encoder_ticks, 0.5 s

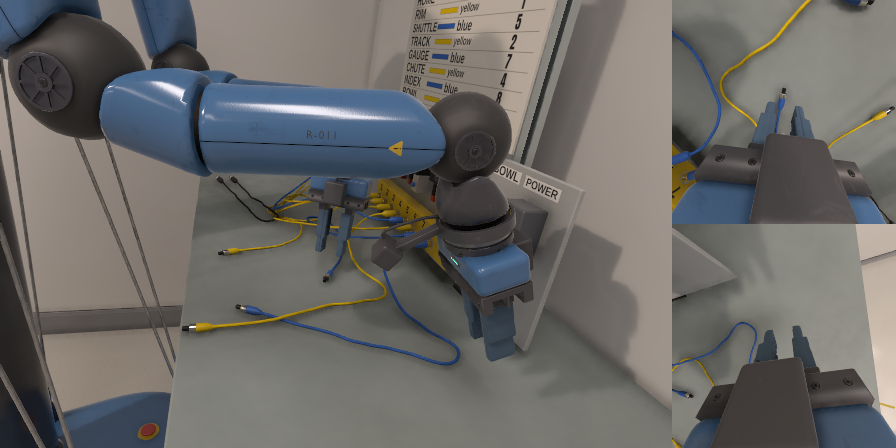R joints 3 18 77 5 -73 -12, 632 -224 104, 38 6 -92, 16 -99 0, 25. L joints -18 10 83 10 -93 -90, 464 52 61, -5 -17 -98, -95 31 0, 26. Torso joints 789. Base. Camera 430 -582 362, 6 92 -38, 99 -1 12
2078,2257,2919,2101,1218,1909,25,1847,2156,2996,2164,993,1027,26,789,0,0,2048

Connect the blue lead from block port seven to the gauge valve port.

2078,2257,2918,2101,1218,1909,25,1847,2168,2932,2164,1042,1008,26,789,0,0,2048
